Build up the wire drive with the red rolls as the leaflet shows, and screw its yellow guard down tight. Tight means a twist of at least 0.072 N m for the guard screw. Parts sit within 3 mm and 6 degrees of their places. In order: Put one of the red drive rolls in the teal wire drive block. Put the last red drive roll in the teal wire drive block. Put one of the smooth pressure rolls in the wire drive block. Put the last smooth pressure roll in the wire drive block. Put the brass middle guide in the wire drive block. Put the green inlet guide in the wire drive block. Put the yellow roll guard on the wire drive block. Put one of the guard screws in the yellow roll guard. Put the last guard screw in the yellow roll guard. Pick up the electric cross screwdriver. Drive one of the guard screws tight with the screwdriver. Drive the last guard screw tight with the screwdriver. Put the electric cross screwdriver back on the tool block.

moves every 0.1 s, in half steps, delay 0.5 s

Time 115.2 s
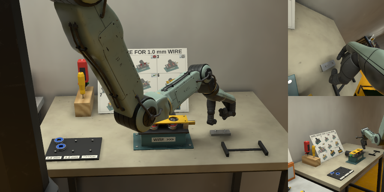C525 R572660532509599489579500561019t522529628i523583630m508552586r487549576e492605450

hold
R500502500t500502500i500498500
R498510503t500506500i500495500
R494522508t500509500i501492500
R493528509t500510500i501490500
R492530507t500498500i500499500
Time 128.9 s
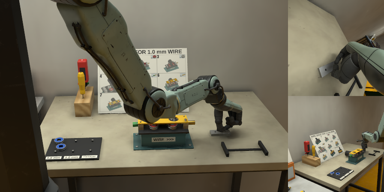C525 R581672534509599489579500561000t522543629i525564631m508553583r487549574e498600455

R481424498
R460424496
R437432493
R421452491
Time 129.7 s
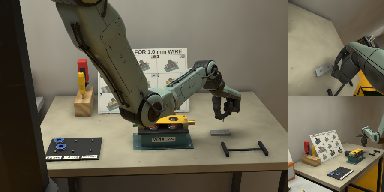C525 R574653534509599490579499561000t522543629i525564631m508554578r487550569e492604451

R403482490
R402482489
R403482490
R403482490
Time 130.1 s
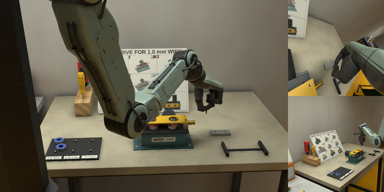C525 R554646531510599490579499561000t522543629i525564631m508554578r487550569e481609444

R401482491
R402482492
R403484490
R406492490
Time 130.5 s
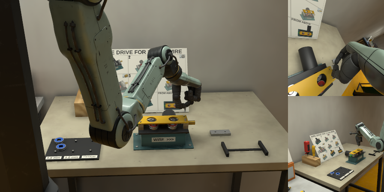C525 R533641529510599490579499561000t522543629i525564631m508554578r487550569e472612437

R413504490
R441526494
R471546498
R488544499
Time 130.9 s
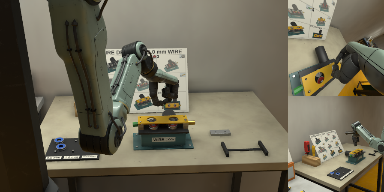C525 R511637526510599490579499561000t522543629i525564631m508554578r487550569e467613432

R497528500
R500512500
R498504499
hold
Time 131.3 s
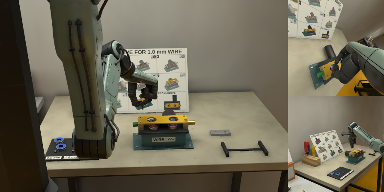C525 R496640524510599489579499561000t522543629i525564631m508554578r487550569e465614427

hold
hold
hold
hold
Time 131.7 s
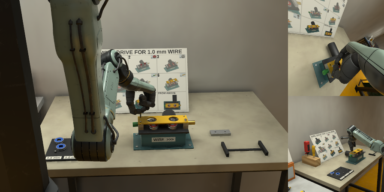C525 R495645524509599489579500561000t522543629i525564631m508554578r487550569e464614426

R501502506
R499504512
R499506512
R501508508
R502508504
R500508500
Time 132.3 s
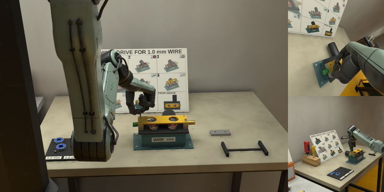C525 R495646524509599489579500561000t522543629i525564631m508554578r487550569e465614427

hold
hold
hold
R500504500
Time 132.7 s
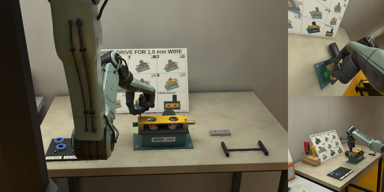C525 R495647526509599489579500561000t522543629i525564631m508554578r487550569e465614428

R500508500
Rt502504499
hold
hold
Rt500502499i500498499
